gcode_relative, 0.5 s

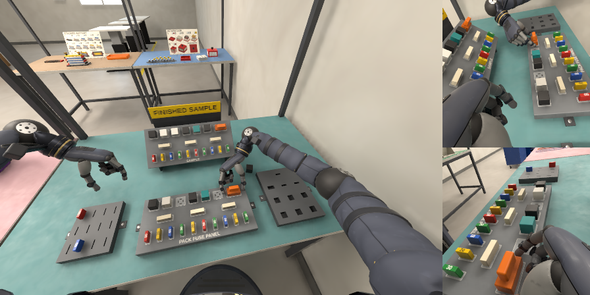R 418 -44 41, -71 -14 -69, -19 98 0, 40, tips 16 9 124, 16 84 125, 7 43 71, -10 41 62, -22 40 55. L 387 354 141, -37 -20 -91, -49 87 0, 42, tips 15 -8 124, 15 -86 125, 6 -44 74, -10 -40 66, -22 -39 59. Base. Head 0 45. Camera 132 0 551, 71 0 -71, 0 -100 0

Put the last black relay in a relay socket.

T1 G91 G1 X18.8 Y-5.8 Z47.4 A1.5 B-6.8 C-3.2 S38.8
T1 M100 (index) -1.2 0.2 0.0
T1 M100 (middle) 0.0 -0.5 1.5
T1 M100 (ring) 0.0 -0.4 3.0
T1 M100 (little) -0.2 0.1 2.8
